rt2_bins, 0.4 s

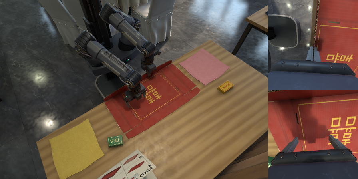R 588 -126 823, 0 0 -100, 0 100 0, 110. L 461 63 815, 2 -1 -100, 100 -1 2, 2. Base. Camera 1035 -358 1706, -49 25 -83, 56 83 -8

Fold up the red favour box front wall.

0 128 128 128 128 128 128 0 132 127 127 129 167 128 254 128 128 128
